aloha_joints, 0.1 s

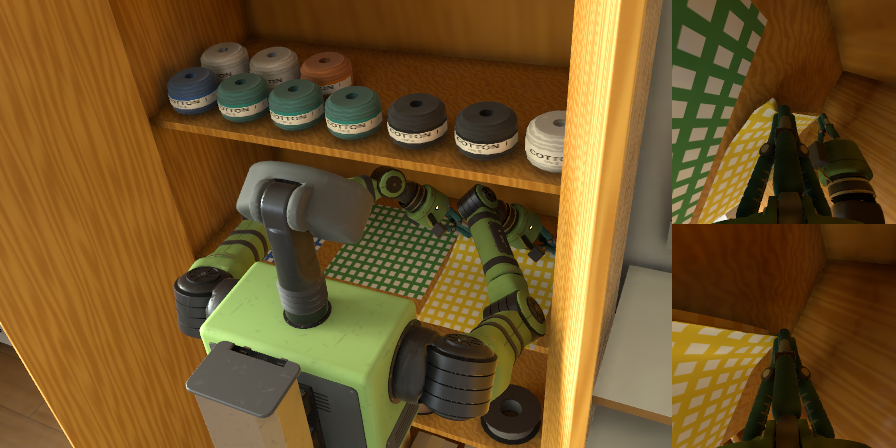R joints 57 4 -42 62 -12 -102 -47, 661 -218 44, 41 -63 -66, 79 -12 60, 3. L joints 75 20 -80 62 -82 44 -86, 660 -21 44, 34 -65 -68, 77 -22 60, 2. Torso joints 683. Camera -535 -449 1073, 67 43 -61, 45 -88 -13
[1.310, 0.343, -1.402, 1.075, -1.437, 0.775, -1.492, 0.02, 0.987, 0.078, -0.730, 1.089, -0.210, -1.778, -0.821, 0.03, 0.683]

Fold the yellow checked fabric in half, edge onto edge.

[1.311, 0.342, -1.402, 1.074, -1.437, 0.776, -1.492, 0.00, 0.987, 0.078, -0.730, 1.088, -0.210, -1.777, -0.820, 0.00, 0.683]
